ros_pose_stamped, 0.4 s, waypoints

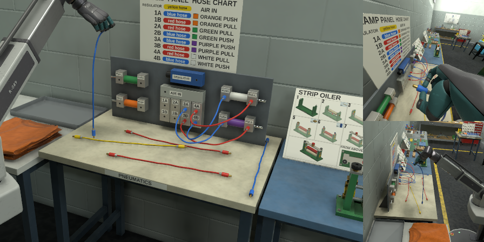R 722 72 465, 50 5 -86, 1 -100 -5, 0, tips 17 36 105, 21 58 103, 7 32 70, -7 29 63, -17 31 55. Base. Camera -456 -975 719, 80 46 -38, 51 -86 4
pose: {position: {x: 0.7224, y: 0.0725, z: 0.4649}, orientation: {x: -0.965, y: 0.004, z: -0.261, w: 0.026}}
gripper: {position: 0.0000}
thumb: {thumb_x: 0.0168, thumb_y: 0.0361, thumb_z: 0.1047}
index: {index_x: 0.0213, index_y: 0.0581, index_z: 0.1025}
middle: {middle_x: 0.0071, middle_y: 0.0322, middle_z: 0.0698}
ring: {ring_x: -0.0075, ring_y: 0.0288, ring_z: 0.0626}
little: {little_x: -0.0174, little_y: 0.0308, little_z: 0.0554}
base: {forward: 0.0000, left: 0.0000, turn_left: 0.000}

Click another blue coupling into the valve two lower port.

pose: {position: {x: 0.7215, y: 0.0724, z: 0.4649}, orientation: {x: -0.965, y: 0.008, z: -0.259, w: 0.028}}
gripper: {position: 0.0007}
thumb: {thumb_x: 0.0188, thumb_y: 0.0486, thumb_z: 0.0958}
index: {index_x: 0.0218, index_y: 0.0455, index_z: 0.0944}
middle: {middle_x: 0.0072, middle_y: 0.0322, middle_z: 0.0700}
ring: {ring_x: -0.0083, ring_y: 0.0285, ring_z: 0.0620}
little: {little_x: -0.0164, little_y: 0.0309, little_z: 0.0567}
base: {forward: -0.0003, left: 0.0005, turn_left: 0.000}
